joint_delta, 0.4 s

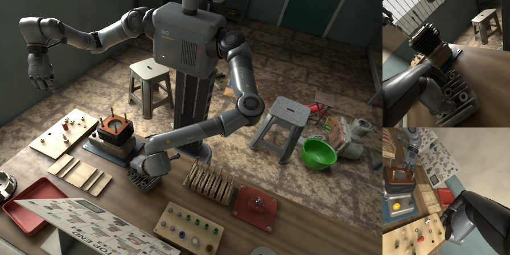R joints 9 55 15 120 75 -90 -11, 511 -357 242, 0 0 -100, 81 59 0, 0, tips 23 44 81, 24 48 124, 6 44 75, -13 40 67. L joints 60 47 -71 85 111 -59 -71, 544 79 18, 0 -1 -100, 28 96 -1, 47, tips 17 -15 124, 26 -79 125, 6 -78 124, -13 -40 67. Torso joints 683. Base. Camera 947 400 832, -65 -24 -72, -43 90 9

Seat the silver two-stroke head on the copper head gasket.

R501500500500500500500500t501500500i500499499m500500501r500500500 L500500498502497501504477t501484498i499510499m500508499r500500498 B500500500
